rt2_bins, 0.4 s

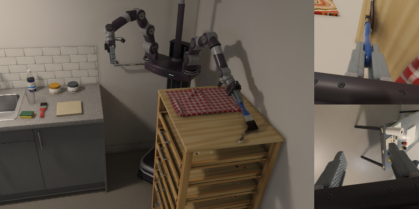R 563 -173 551, 47 51 -72, 48 54 70, 75. L 445 702 474, 54 72 -44, -26 -35 -90, 14. Camera 1979 1026 1334, -74 -43 -52, -53 85 5

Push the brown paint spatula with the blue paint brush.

0 128 128 128 128 128 128 51 119 111 133 121 134 125 252
